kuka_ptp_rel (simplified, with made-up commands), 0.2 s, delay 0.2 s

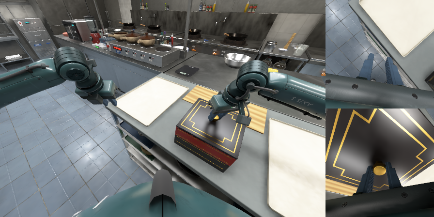R joints 79 57 -71 122 -102 91 52, 433 -212 976, 25 6 -97, -19 98 1, 27. L joints 85 55 -74 119 71 -90 62, 477 214 1015, 42 -1 -91, 0 -100 1, 27. Torso joints 375. Base. Head 0 42. Camera 114 0 1310, 74 0 -67, 0 -100 0

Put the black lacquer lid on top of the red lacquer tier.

R: PTP_REL {A1 -0.02, A2 -0.26, A3 -0.03, A4 -0.52, A5 0.14, A6 -0.02, A7 -0.08}
R: GRIP(0.2)
L: PTP_REL {A1 -0.03, A2 0.00, A3 -0.01, A4 -0.09, A5 0.00, A6 0.06, A7 -0.08}
